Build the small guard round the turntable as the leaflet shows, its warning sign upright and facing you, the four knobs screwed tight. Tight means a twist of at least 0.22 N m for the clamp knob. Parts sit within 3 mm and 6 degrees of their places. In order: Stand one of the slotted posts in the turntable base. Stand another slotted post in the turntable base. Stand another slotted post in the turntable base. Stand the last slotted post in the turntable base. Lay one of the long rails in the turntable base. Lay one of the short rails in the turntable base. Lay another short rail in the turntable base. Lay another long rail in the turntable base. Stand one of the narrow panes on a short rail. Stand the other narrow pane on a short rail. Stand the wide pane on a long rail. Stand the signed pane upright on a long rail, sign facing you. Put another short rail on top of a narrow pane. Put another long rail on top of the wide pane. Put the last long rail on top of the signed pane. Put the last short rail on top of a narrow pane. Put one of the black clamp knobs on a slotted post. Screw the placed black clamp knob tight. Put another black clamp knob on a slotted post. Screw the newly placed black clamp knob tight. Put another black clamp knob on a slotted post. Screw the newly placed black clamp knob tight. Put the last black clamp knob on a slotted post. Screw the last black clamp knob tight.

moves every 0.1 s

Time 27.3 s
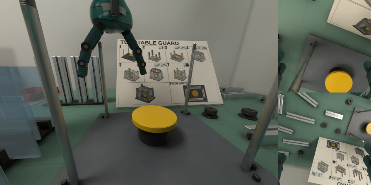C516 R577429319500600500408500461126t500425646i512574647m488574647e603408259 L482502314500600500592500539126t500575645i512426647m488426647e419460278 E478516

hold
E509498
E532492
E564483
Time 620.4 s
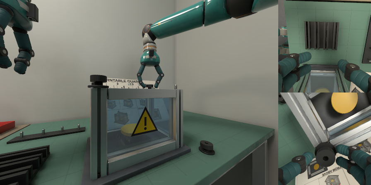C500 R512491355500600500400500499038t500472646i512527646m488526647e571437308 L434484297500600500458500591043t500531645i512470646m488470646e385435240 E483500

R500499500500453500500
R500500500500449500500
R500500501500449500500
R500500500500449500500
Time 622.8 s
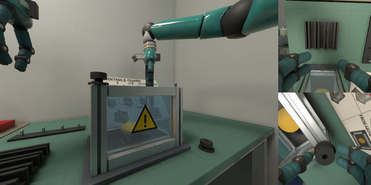C501 R515490356500600500507500600038t500472646i512527646m488527647e575449314 L436484297500600500458500591043t500531645i512470646m488470646e388436241 E483500

R499500500500452500500
R500499500500461501500
R501503500499473500500
R500499500500487500500
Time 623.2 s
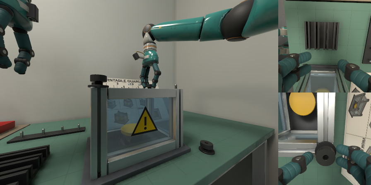C500 R512490355500600499449501586038t500472646i512527646m488527647e572450313 L434484297500600500458501591043t500531645i512470646m488470646e385435240 E483500

hold
hold
R500500500500500500500t500502500i500499500m500498500
Rt500505500i500496500m500495500
Rt500505500m500495500
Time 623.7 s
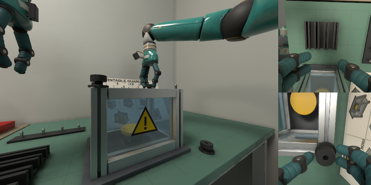C500 R512490355500600499448501585035t500474646i512526646m488525647e572450313 L434484297500600500458500591043t500531645i512470646m488470646e385435240 E483500

Rt500505500i500496500m500495500
Rt500505500i500496500m500495500
Rt500505500i500496500m500495500
Rt500501500i500496500m500499500
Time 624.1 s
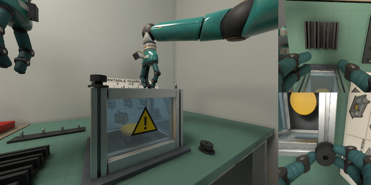C500 R512490355500600499448501585025t500479646i512521646m488521647e572450313 L434484297500600500458500591043t500531645i512470646m488470646e385435240 E483500

Rt500500499i500499500m500500499
Rt500505498i500498499m500496498
R500500500500507500500t500510497i500495499m500492498
R500500501500517500500t500512497i500494498m500491498
R500499501500530500500
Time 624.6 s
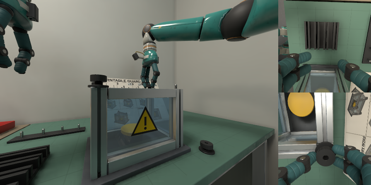C500 R512490355500600499458501591023t500480646i512520646m488520647e572450313 L434484297500600500458500591043t500531645i512470646m488470646e385435240 E483500

R500500501500541500500t500511496i500494498
R500500501500547500500m500491497
R501499501500548500500t500512495i500493498
R501499501500548500500t500512496e501493498
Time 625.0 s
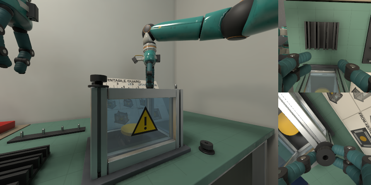C500 R512490355499600499523501597023t500480646i512520646m488519647e572449313 L434484297500600500458500591043t500531645i512470646m488470646e385435240 E483500

R501499501500548499500
R501499501500549499500
R501499500500549500500
R502500500500548500500
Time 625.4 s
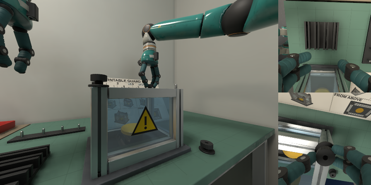C500 R512490355499600499582501557023t500479646i512520646m488519646e572447313 L434484297500600500458500591043t500531645i512470646m488470646e385435240 E483500

R502500500500548499500
R502499500500548499500
R502499500500548500500e501493497 Le500500500
R502499500500549500500
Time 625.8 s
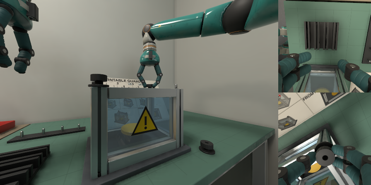C500 R512490355499600500599501489023t500479646i512519646m488519646e572445312 L434484297500600500458501591043t500531645i512470646m488470646e385435240 E483500

R502499499500549499500
R502499499500548499500
R502500499500548500500
R502499499499548500500
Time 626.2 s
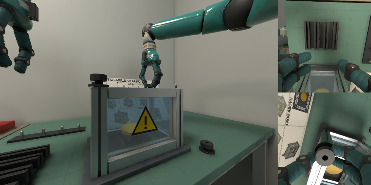C501 R515491355499600501566501425023t500479646i512519646m488519646e575445312 L436485297500600500458500591043t500531645i512470646m488470646e388436241 E483500

R501499499499548499500e498493497
R501500499499548499500e498492497
R501499499500548500500
R501499499500548500500
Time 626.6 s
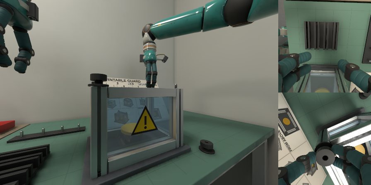C501 R515491356500600500500500400023t500479646i512519646m488519646e575442311 L436485297500600500458500591043t500531645i512470646m488470646e388436241 E483500

R501500499500548500500
R500500499499548500500
R500499499499548500500
R500499499499548499500
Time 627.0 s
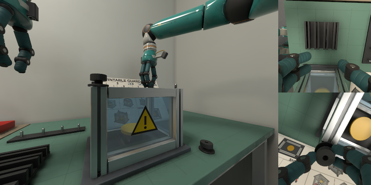C501 R515491356500600500434500425023t500479646i512519646m488519646e574440311 L436485297500600500458500591043t500531645i512470646m488470646e388436241 E483500

R500499499500548499500e497492497
R500499499500548500500e499491496
R500499499500548500500
R500499499500541500500
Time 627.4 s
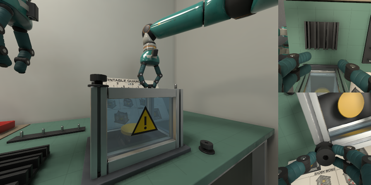C500 R512490355500600500401500488023t500480646i512520646m488519646e571437308 L434484297500600500458500591043t500531645i512470646m488470646e385435240 E483500

R499499499500531500500
R499499499500519500500
hold
hold
